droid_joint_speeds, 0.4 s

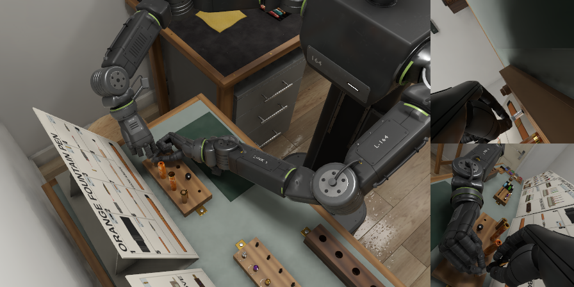R joints 87 43 -98 71 126 -64 -66, 569 -198 104, -6 -1 -100, 11 99 -2, 9, tips 13 28 105, 19 49 105, 5 50 105, -8 34 55, -18 33 49. L joints 63 5 -101 78 -34 -27 24, 556 -196 54, 94 -25 -24, 26 97 1, 0, tips 14 -35 103, 14 -44 104, 6 -37 58, -8 -34 51, -18 -34 46. Torso joints 735. Base. Camera 791 344 917, -37 -45 -81, -78 63 0

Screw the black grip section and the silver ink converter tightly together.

[0.56, 0.19, -0.79, 0.88, -1.38, 1.01, 2.96, 1.00, 0.002, 0.006, -0.001, 0.000, -0.005, -0.003, -0.001, -0.004, -0.004, 0.000, 0.000, -0.008, 0.002, 0.000, -0.006, -0.03, 0.00, 0.02, -0.03, -0.05, 0.02, 0.02, 1.00, 0.000, 0.000, 0.000, 0.000, 0.000, 0.000, 0.000, 0.000, 0.000, 0.000, 0.000, 0.000, 0.000, 0.000, 0.000, 0.009, 0.000, 0.000, 0.000]
